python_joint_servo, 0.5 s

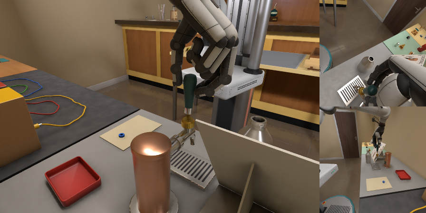R joints -29 36 60 -12 104 -129, 581 351 264, 14 -24 -96, -53 80 -28, 31, tips 21 39 177, 34 91 178, 8 91 178, -14 61 80, -32 60 72. Torso joints 530. Base. Camera 888 642 415, -54 -71 -45, -79 61 -2
arm.servo_j([-0.503, 0.634, 1.053, -0.203, 1.814, -2.246])
arm.gripper.move(0.031)
arm.move_thumb(0.021, 0.039, 0.177)
arm.move_index(0.034, 0.091, 0.178)
arm.move_middle(0.008, 0.091, 0.178)
arm.move_ring(-0.014, 0.061, 0.080)
arm.move_little(-0.032, 0.060, 0.072)
torso.move(0.530)
base.move(0.000, 0.000, 0.000)

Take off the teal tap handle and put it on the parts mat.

arm.servo_j([-0.477, 0.409, 1.403, 0.026, 1.224, -1.280])
arm.gripper.move(0.044)
arm.move_thumb(0.021, 0.034, 0.177)
arm.move_index(0.033, 0.098, 0.178)
arm.move_middle(0.009, 0.099, 0.178)
arm.move_ring(-0.014, 0.059, 0.091)
arm.move_little(-0.031, 0.056, 0.083)
